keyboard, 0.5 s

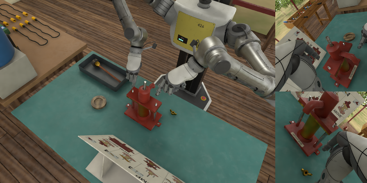R -4 772 678, 0 100 0, -26 0 -96, 70, tips 9 -8 133, 16 108 135, 7 47 80, -11 43 71. L 143 627 500, -2 100 9, 93 -1 38, 71, tips 9 9 133, 16 -110 135, 7 -47 80, -11 -43 71. Base. Camera 878, 1 79 61, 100 -1 0

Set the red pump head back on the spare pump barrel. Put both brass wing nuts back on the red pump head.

R> f26 x25 thumb 3 17 -2 index 0 -14 0 L> d40 f75 w27 k4 q17 l2 x28 thumb 3 -16 -3 index 0 17 -6
